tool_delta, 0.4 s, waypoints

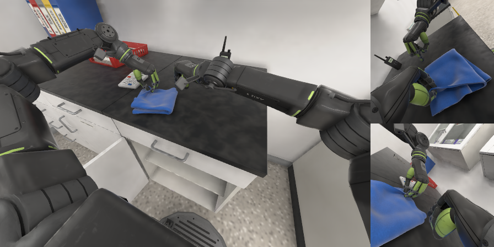R -32 249 478, -30 84 44, -48 -54 70, 0, tips 21 44 80, 17 48 124, 6 43 75, -10 40 66, -22 39 60. L -157 282 491, 7 100 -1, -100 7 4, 0, tips 15 -43 122, 20 -57 124, 4 -57 123, -12 -56 122, -28 -58 109. Camera 1194, 0 71 70, 100 0 0

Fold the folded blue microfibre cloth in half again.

R500500500500500500501t501501500i500500500m500500500r500500500l500500500 L500500496500500500500t503480491i500513495m500504499r500502500l500502500
